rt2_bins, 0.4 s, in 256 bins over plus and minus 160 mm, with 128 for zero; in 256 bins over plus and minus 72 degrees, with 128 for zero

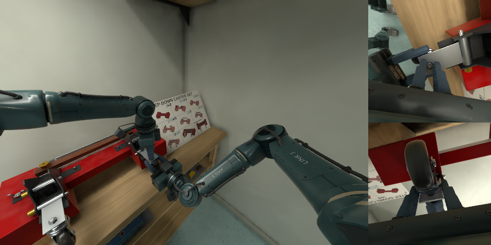R 494 7 127, 86 51 -1, -51 86 0, 43. L 496 9 156, 0 1 -100, 100 -6 0, 14. Base. Head -15 31. Camera 116 -24 522, 83 -23 -52, -27 -96 0

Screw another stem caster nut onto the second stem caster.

0 128 128 128 128 128 128 179 128 128 128 128 128 95 255 128 128 128 128 128
